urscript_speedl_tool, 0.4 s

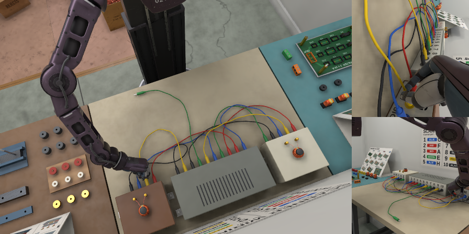R -160 925 115, 21 78 -58, 94 0 33, 0, tips 14 33 104, 14 47 105, 6 38 52, -9 35 47, -18 35 43. Base. Camera 965, -5 93 36, 100 5 0

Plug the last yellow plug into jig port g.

speedl(in_tool([0.006, 0.000, -0.005, 0.00, 0.01, 0.00]), a=5)
rq_move(255)
set_thumb([0.000, 0.000, 0.000])
set_index([0.000, 0.000, 0.000])
set_middle([0.000, 0.000, 0.000])
set_ring([0.000, 0.000, 0.000])
set_little([0.000, 0.000, 0.000])
set_base([0.000, 0.000, 0.000])
